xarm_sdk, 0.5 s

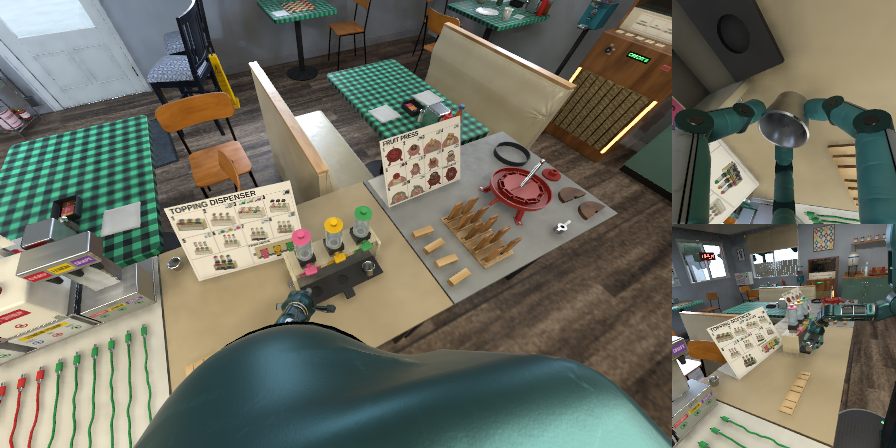R 380 -26 87, 33 4 -94, -54 83 -15, 41, tips 0 -28 152, 25 15 152, -25 14 152. Base. Head -25 55. Camera 95 -31 923, 52 -24 -82, -42 -91 0
arm.set_servo_cartesian([379.7, -25.6, 87.3, -170.8, 17.5, -144.3])
arm.set_gripper_position(234)
arm.move_thumb(0.0, -28.1, 152.1)
arm.move_index(25.5, 14.7, 151.7)
arm.move_middle(-24.7, 14.3, 151.8)
base.move(0.0, 0.0, 0.0)
head.move(-25.1, 54.9)

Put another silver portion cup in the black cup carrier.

arm.set_servo_cartesian([385.7, -86.6, 77.2, -170.5, 18.5, -148.8])
arm.set_gripper_position(150)
arm.move_thumb(0.0, -20.4, 148.8)
arm.move_index(16.1, 8.7, 148.1)
arm.move_middle(-14.1, 8.1, 147.7)
base.move(-0.1, 0.0, 0.0)
